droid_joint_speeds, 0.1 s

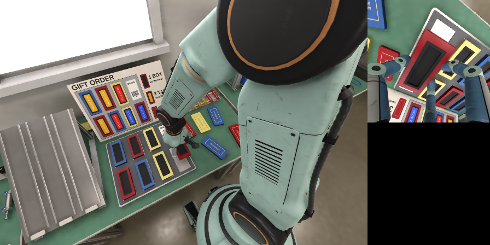R joints -14 10 138 -8 24 -67, 295 74 920, 2 -2 -100, 2 100 -2, 54, tips 0 -46 147, 23 19 144, -22 19 144. Torso joints 278. Base. Head -28 56. Camera 35 177 1516, 49 -26 -83, -47 -88 0

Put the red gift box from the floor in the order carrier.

[-0.13, 0.20, 0.16, -0.22, -0.34, 0.35, 0.73, 0.000, 0.000, 0.000, 0.000, 0.000, 0.000, 0.000, 0.000, 0.000, 0.000, 0.000, 0.000, 0.00, 0.00, 0.00]
